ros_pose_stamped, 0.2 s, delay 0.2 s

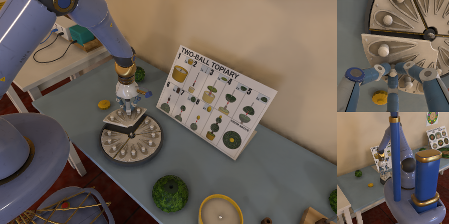R 482 64 82, -5 0 -100, -100 0 5, 9, tips 0 -13 146, 11 6 146, -10 6 146. Base. Camera 209 -509 743, 44 52 -74, 79 -62 4
pose: {position: {x: 0.4820, y: 0.0645, z: 0.0820}, orientation: {x: 0.705, y: -0.709, z: -0.017, w: 0.017}}
gripper: {position: 0.0086}
thumb: {thumb_x: 0.0000, thumb_y: -0.0129, thumb_z: 0.1460}
index: {index_x: 0.0112, index_y: 0.0060, index_z: 0.1458}
middle: {middle_x: -0.0097, middle_y: 0.0056, middle_z: 0.1465}
base: {forward: 0.0000, left: 0.0000, turn_left: 0.000}

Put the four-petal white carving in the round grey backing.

pose: {position: {x: 0.4806, y: 0.0586, z: 0.0739}, orientation: {x: 0.710, y: -0.703, z: -0.018, w: 0.020}}
gripper: {position: 0.0000}
thumb: {thumb_x: 0.0000, thumb_y: -0.0063, thumb_z: 0.1430}
index: {index_x: 0.0017, index_y: 0.0004, index_z: 0.1402}
middle: {middle_x: -0.0003, middle_y: -0.0003, middle_z: 0.1411}
